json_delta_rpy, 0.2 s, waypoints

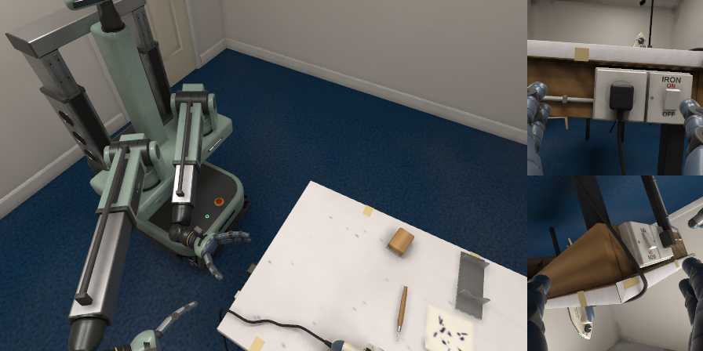R 610 -518 707, 53 73 -43, -70 67 25, 126, tips 0 -75 146, 12 74 147, -12 74 147. L 552 -280 653, 94 1 33, 0 -100 1, 126, tips 0 75 145, 12 -74 146, -12 -74 147. Camera 827 -564 1524, -32 54 -78, 86 51 0

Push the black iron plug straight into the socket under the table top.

{"right": {"position": {"x": 0.1, "y": -0.1, "z": -0.1}}, "left": {"position": {"x": -13.0, "y": 3.2, "z": 0.1}, "rotation": {"roll": -0.1, "pitch": 0.0, "yaw": 0.1}, "thumb": {"thumb_x": 0.0, "thumb_y": 0.6, "thumb_z": -0.2}, "index": {"index_x": 0.0, "index_y": 0.1, "index_z": 0.1}, "middle": {"middle_x": 0.0, "middle_y": -0.1, "middle_z": -0.3}}}
